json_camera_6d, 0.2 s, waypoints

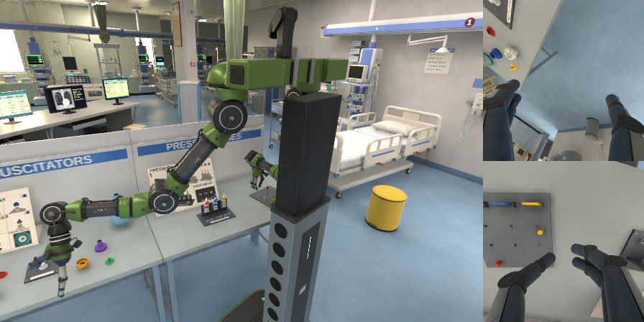R 106 167 1711, -2 92 38, -67 27 -69, 24, tips 0 -21 145, 12 20 147, -12 20 146. L -660 400 888, -47 86 19, 82 50 -28, 126, tips 0 75 145, 12 -73 147, -12 -73 147. Base. Camera 1717, 2 -92 -39
{"right": {"position": [0.106, 0.167, 1.711], "rotation": [0.743, 0.271, -0.612, -0.669, 0.269, -0.693], "gripper": 0.024, "thumb": [0.000, -0.021, 0.145], "index": [0.012, 0.020, 0.147], "middle": [-0.012, 0.020, 0.146]}, "left": {"position": [-0.660, 0.400, 0.888], "rotation": [0.338, -0.024, 0.941, 0.817, 0.504, -0.281], "gripper": 0.126, "thumb": [0.000, 0.075, 0.145], "index": [0.012, -0.073, 0.147], "middle": [-0.012, -0.073, 0.147]}, "base": [0.000, 0.000, 0.000]}

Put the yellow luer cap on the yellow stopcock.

{"right": {"position": [0.153, 0.207, 1.759], "rotation": [0.724, 0.278, -0.632, -0.690, 0.271, -0.671], "gripper": 0.024, "thumb": [0.000, -0.020, 0.146], "index": [0.012, 0.019, 0.146], "middle": [-0.012, 0.020, 0.146]}, "left": {"position": [-0.660, 0.401, 0.888], "rotation": [0.338, -0.024, 0.941, 0.817, 0.503, -0.281], "gripper": 0.126, "thumb": [0.000, 0.075, 0.145], "index": [0.012, -0.073, 0.147], "middle": [-0.012, -0.073, 0.147]}, "base": [0.000, 0.000, 0.000]}
